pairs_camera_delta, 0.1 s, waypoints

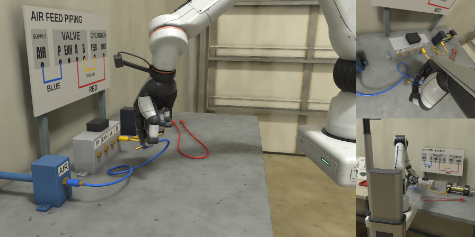R -79 77 863, 4 100 -3, -34 4 94, 0, tips 24 51 154, 26 80 156, 9 64 89, -14 60 80, -31 59 72. Camera 1232, 1 -97 -26

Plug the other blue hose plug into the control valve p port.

position x=-12 y=+2 z=+6 rotation rx=+2.0 ry=+7.9 rz=+5.1 grip=+1 thumb thumb_x=+2 thumb_y=+15 thumb_z=-7 index index_x=+3 index_y=-15 index_z=-8 middle middle_x=+0 middle_y=+0 middle_z=+0 ring ring_x=+0 ring_y=+0 ring_z=+0 little little_x=+1 little_y=-1 little_z=+0
